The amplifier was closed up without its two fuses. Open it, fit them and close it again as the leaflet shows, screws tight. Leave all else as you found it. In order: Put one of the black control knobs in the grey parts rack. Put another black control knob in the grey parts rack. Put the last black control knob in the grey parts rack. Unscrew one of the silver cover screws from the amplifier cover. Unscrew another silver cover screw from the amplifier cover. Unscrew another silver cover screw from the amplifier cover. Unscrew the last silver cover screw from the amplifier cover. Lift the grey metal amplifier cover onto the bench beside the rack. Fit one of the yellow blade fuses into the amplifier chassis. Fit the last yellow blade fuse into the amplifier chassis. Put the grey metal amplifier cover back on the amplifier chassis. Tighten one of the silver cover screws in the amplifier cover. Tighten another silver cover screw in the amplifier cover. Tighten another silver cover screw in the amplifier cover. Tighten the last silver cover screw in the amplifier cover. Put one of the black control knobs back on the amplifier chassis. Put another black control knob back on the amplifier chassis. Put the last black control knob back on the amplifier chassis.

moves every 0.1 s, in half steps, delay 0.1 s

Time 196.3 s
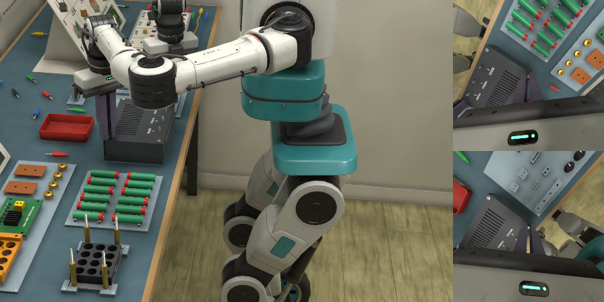C532 R474728678500600500594500533008e466656752 L440728632500600500415500447007e473657565

R501502498500612500500 L500500500500612500500e497492503
R499502498500612500500e499504496 L500500500500612500500
R499502498500610500500 L500500500500610500500
R499502498500610500500 L500500500500610500500
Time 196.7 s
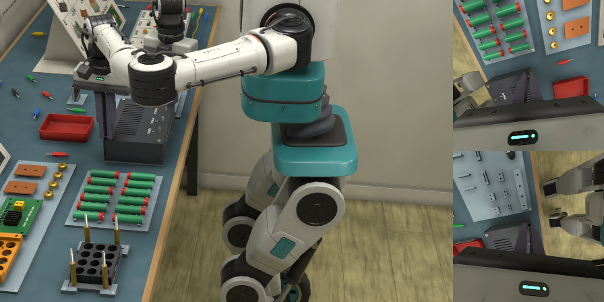C532 R474728678500600500587500450008e466657752 L440728632500600500404500529007e473656565

R499502498500612500500 L500500500500612500500
R499502498499612502500 L500500500500612500500
R499502498499612502500 L500502500500612500500e500496500
R499502498498612501500 L500502500500612500500
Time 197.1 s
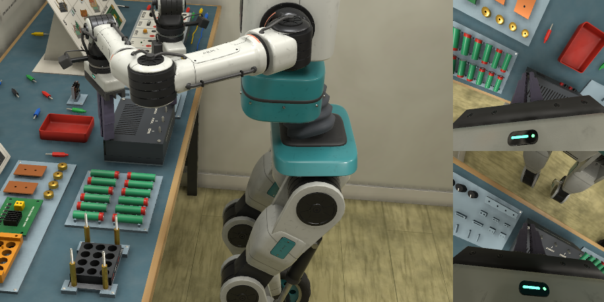C532 R474728678500600501519501402008e467659752 L440728632500600500460500591007e473656565

R499502498498612501500 L500502500500612500500
R499502498500610500500e501508504 L500502500500612500500e499496496
R499502498500610500500 L500502500501610498500
R498502499500604500500 L500502500501602498500
